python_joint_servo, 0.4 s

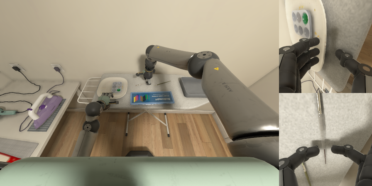R joints 91 5 -111 50 -63 8 118, 715 -57 906, 20 7 -98, 91 35 22, 20, tips 0 -20 129, 23 97 135, 0 18 130, -23 102 130. L joints -14 10 -8 132 9 -72 4, 514 224 914, 72 0 -70, -70 0 -72, 31, tips 0 29 144, 23 -20 146, 0 -20 146, -23 -20 146. Torso joints 767. Base. Head 0 52. Camera 130 0 1487, 61 0 -79, 0 -100 0
right.servo_j([1.586, 0.083, -1.941, 0.868, -1.098, 0.140, 2.056])
right.gripper.move(0.020)
right.move_thumb(0.000, -0.020, 0.129)
right.move_index(0.023, 0.097, 0.135)
right.move_middle(0.000, 0.018, 0.130)
right.move_ring(-0.023, 0.102, 0.130)
left.servo_j([-0.245, 0.169, -0.147, 2.312, 0.150, -1.251, 0.073])
left.gripper.move(0.031)
left.move_thumb(0.000, 0.029, 0.144)
left.move_index(0.023, -0.020, 0.146)
left.move_middle(0.000, -0.020, 0.146)
left.move_ring(-0.023, -0.020, 0.146)
torso.move(0.767)
base.move(0.000, 0.000, 0.000)
head.move(0.000, 0.907)

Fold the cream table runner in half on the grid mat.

right.servo_j([1.700, 0.235, -1.940, 1.210, -1.133, 0.084, 2.061])
right.gripper.move(0.021)
right.move_thumb(0.000, -0.021, 0.129)
right.move_index(0.023, 0.100, 0.132)
right.move_ring(-0.023, 0.103, 0.129)
left.servo_j([-0.254, 0.155, -0.056, 2.359, 0.010, -1.117, 0.153])
left.gripper.move(0.035)
left.move_thumb(0.000, 0.029, 0.145)
left.move_index(0.023, -0.022, 0.146)
left.move_middle(0.000, -0.023, 0.146)
left.move_ring(-0.023, -0.023, 0.147)
head.move(-0.002, 0.907)
